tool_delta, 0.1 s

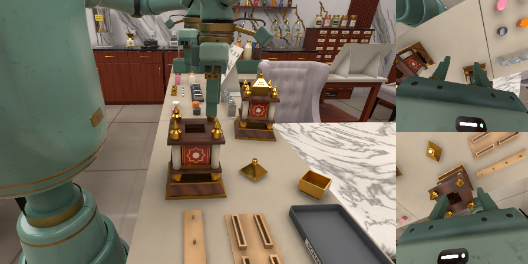R 35 150 436, 0 100 -1, -16 -1 -99, 68. L -13 136 770, 0 100 0, 52 0 86, 54. Base. Camera 386, 1 44 90, 100 -2 0

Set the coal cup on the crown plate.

R539492504501501483509 L500500500 B500500500
